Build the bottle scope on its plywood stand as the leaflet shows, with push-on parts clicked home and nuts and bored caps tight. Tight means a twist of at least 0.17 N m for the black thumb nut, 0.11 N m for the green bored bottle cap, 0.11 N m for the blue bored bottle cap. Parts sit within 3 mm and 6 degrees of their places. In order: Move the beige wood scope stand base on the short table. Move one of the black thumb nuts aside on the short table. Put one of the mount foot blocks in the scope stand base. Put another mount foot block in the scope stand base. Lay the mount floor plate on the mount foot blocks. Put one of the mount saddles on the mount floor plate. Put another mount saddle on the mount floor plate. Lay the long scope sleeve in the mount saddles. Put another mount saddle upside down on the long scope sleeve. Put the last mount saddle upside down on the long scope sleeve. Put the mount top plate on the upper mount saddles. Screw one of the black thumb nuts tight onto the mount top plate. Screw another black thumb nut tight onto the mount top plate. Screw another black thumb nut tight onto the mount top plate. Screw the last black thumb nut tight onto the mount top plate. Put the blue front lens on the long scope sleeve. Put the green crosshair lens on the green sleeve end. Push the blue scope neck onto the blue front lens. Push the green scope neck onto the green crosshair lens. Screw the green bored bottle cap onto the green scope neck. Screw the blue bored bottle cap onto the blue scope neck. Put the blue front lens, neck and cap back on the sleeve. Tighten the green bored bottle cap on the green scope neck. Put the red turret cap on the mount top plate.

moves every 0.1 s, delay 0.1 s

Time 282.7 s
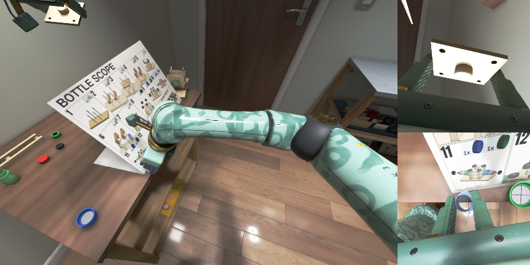C547 R458606318454588507515500599024e556559304 L405524390495556583400492500085e381509279 E503548

R500498500500500500497
R502494499500500500497
R505490499500500500497
R508486499500500500497
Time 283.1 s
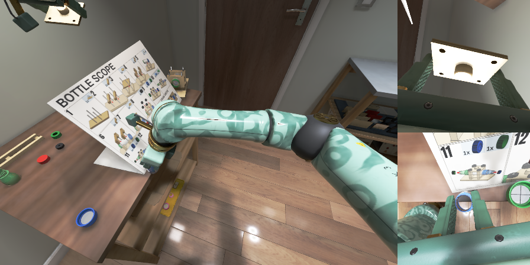C547 R459604317453588507515500599024e557557304 L405524390495556583400492500085e381509279 E503548

R508484498500500500497
R507484498500500500497
R506488499500500500497
R504493499500499500497
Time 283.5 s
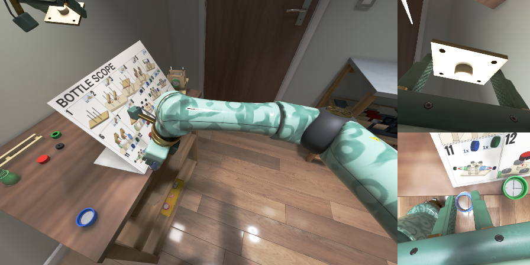C547 R462598317453588507515500599024e560554305 L405524390495556583400492500085e381509279 E503548

R502497499500500500497
R500499499500500499497
R500500499500500499497
R500500499500500500497
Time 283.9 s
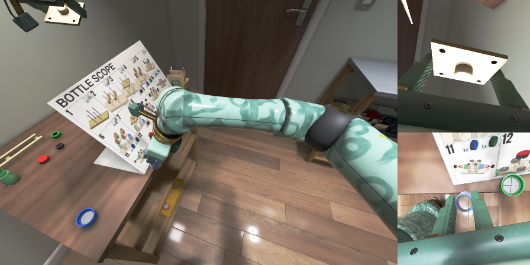C547 R463597317454588507514500599024e560553305 L405524390495556583400492500085e381509279 E503548

R501498499500500500497
R504491499500500500497
R509482499500500499497
R516470499501500498500
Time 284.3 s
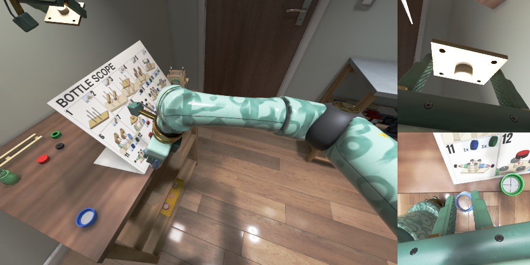C547 R464595317454589507514500599024e562550306 L405524390495556583400492500085e381509279 E503548

R521460498501500498500
R521456495500500498497
R514461490499499498497
R492480477499499500497
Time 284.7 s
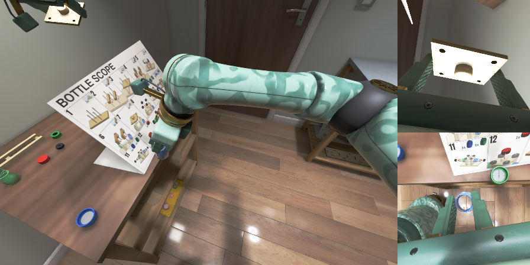C547 R471580316456590508515498599024e567540306 L405524390495556583400492500085e380509279 E503548

R472500465499500502497
R471506468499500503497
R481504479500500502497
R492502490500500501497
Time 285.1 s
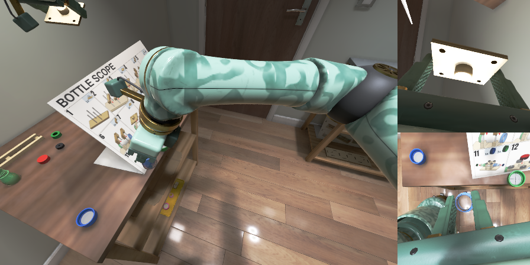C547 R463577304454589507514500599024e560536306 L405524390495556583400492500085e381509279 E503548

R498500496
hold
hold
B499501502
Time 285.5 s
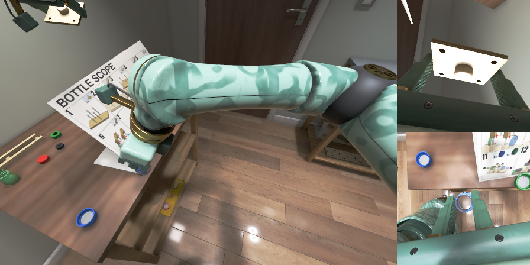C547 R462577302454588507514500599024e559536306 L405524390495556583400492500085e381509279 E503548

B493504510
B482509525
B471514541
B463517551
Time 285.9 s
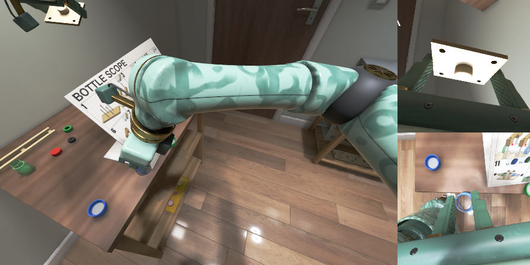C547 R462577302453588506514501599024e561536306 L405524390495556583400491500085e382509282 E503548

B460518555
B462517552
B470513541
B482508525
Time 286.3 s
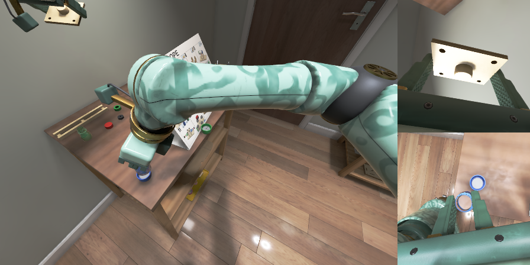C547 R462577302454589507514500599024e560536307 L405524390496556583400492500085e381509280 E503548

hold
hold
hold
hold
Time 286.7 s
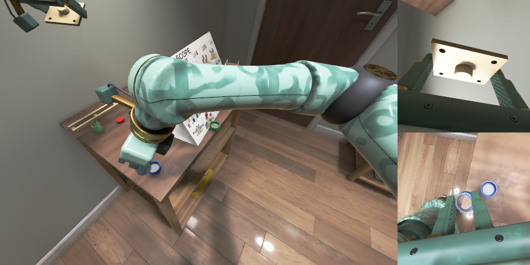C547 R462577302454588507514500599024e559536306 L405524390495556583400492500085e380509278 E503548

hold
R501500500500500500497 L501500500 B500506498
R501500500500500500497 B500517494
R498500499500500500497 B500525491
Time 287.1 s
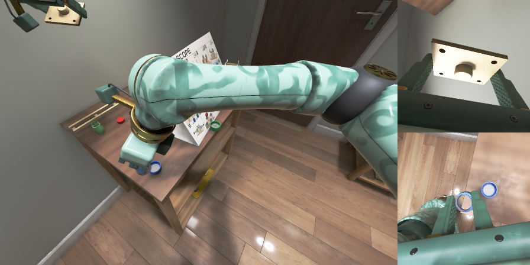C547 R462577302453588507514500599024e558536306 L405524390495556583400491500085e380509279 E503548

R497500499500500500497 B500526491
R500499500500500500497 B500518494
R502499500500500500497 L503498499
R503499499500500500497
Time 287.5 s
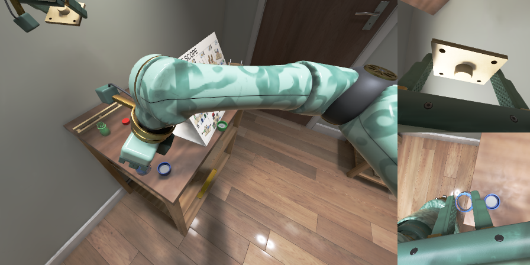C547 R462577302454588507514500599024e560536306 L406524390496556583400492500085e381509279 E503548

R501499499500500500497
R499499499500500500497
R499500499500500500497
R501500500500500500497
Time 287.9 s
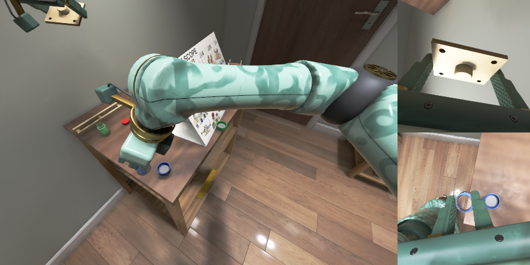C547 R462577302454588506514500599024e559536306 L406524390495556583400492500085e381509279 E503548

R501499500500500500497
R500499499500500500497
R500499499500500500497
R500500499500500500497
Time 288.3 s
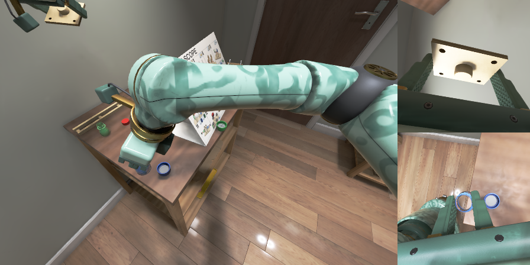C547 R462577302454589506514500599024e559536306 L406524390495556583400492500085e381509279 E503548

R502500499500502500497
R507501498499506499497
R515502497497512498497
R525503495495519497497
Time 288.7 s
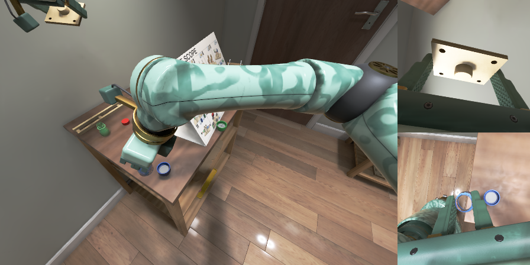C547 R464577302455589508521501598024e560535306 L406524390495556583400492500085e381509279 E503548

R532505494494526497497
R535506494494530496497
R533506496494532496497
R527506500495533497497
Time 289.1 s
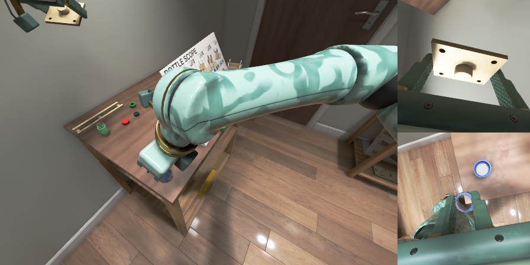C547 R479580300466592518563508577024e569524304 L406524390495556583400492500085e381509279 E503548

R518506507496533498497
R507506515497533499497
R497506522498533500500e479489499
R489505529500533501500
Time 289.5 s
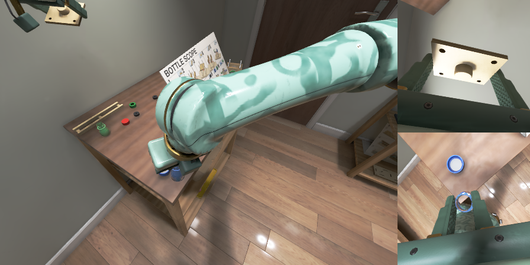C547 R483583306479594527593510536024e565517303 L406524390495556583400492500085e381509279 E503548

R486505532501533502500
R485505533502532502500
R491510532503525500500
R505519533506512496500
